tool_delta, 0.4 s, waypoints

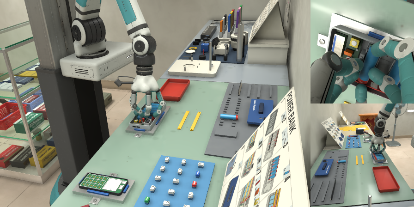R -75 538 1024, -6 98 -19, 81 16 56, 27, tips 0 -12 144, 34 -14 146, 10 15 146, -22 28 146, -12 -4 143. Base. Camera 1343, -3 44 90, 100 7 0

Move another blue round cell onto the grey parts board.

R498497495503498500507t500484502i494505499m506507499r505496500l486495503 B500500500
